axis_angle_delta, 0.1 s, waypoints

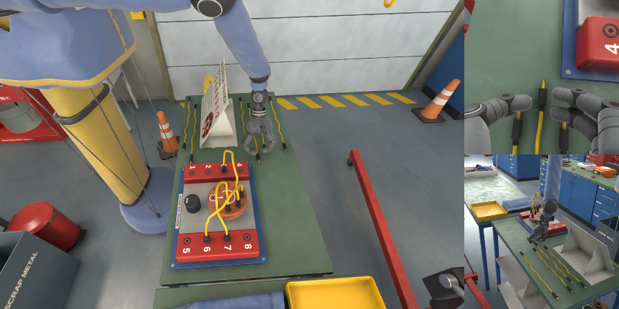R 783 -91 38, 10 -38 -92, -97 -26 0, 27, tips 0 -26 158, 15 24 161, -15 24 160. Base. Camera 793 -788 808, -13 65 -75, 98 18 -1

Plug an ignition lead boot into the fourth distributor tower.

position: -0.2 0.1 -1.9; rotation: 0.91 -0.37 -0.18 0.1; gripper: 1.8; thumb: 0.0 0.5 0.0; index: 0.0 -0.6 -0.1; middle: 0.0 -0.5 0.0
